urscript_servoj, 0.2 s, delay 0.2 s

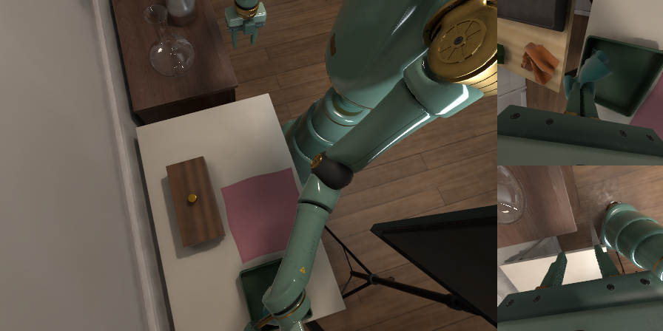R joints 80 29 -112 104 -133 76 -47, 388 -112 1015, 7 2 -100, -95 -32 -7, 50. L joints 27 15 69 74 -4 -95 -23, 247 696 973, -12 37 -92, 29 -88 -39, 4. Torso joints 533. Base. Camera 351 517 1738, 1 -28 -96, -100 -4 0
servoj([1.3935, 0.5038, -1.9602, 1.8165, -2.3233, 1.3286, -0.8243]) # right
rq_move(138) # right
servoj([0.4767, 0.2647, 1.1977, 1.2960, -0.0734, -1.6547, -0.4096]) # left
rq_move(247) # left
set_torso([0.533])
set_base([0.000, 0.000, 0.0000])

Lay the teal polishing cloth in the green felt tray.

servoj([1.3936, 0.5034, -1.9602, 1.8171, -2.3237, 1.3289, -0.8234]) # right
servoj([0.5195, 0.2497, 1.2504, 1.2783, -0.0304, -1.7287, -0.4235]) # left
rq_move(255) # left
set_base([0.000, 0.000, 0.0001])
